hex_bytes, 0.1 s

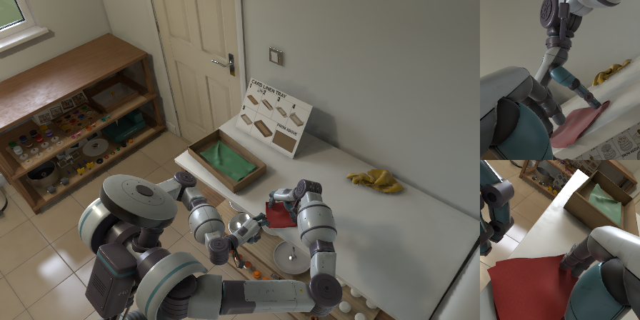R 113 1472 1126, 0 100 1, -73 -1 69, 115, tips 21 -9 153, 30 125 155, 6 126 155. L 11 1461 1015, 46 74 49, -51 67 -54, 50, tips 21 -23 153, 30 -93 155, 6 -93 154. Base. Camera 2293, -4 71 71, 100 6 0

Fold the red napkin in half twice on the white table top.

7E08018008008008000BB800800800800800800800800800800800800800800800947800800800800800800800800800800800800
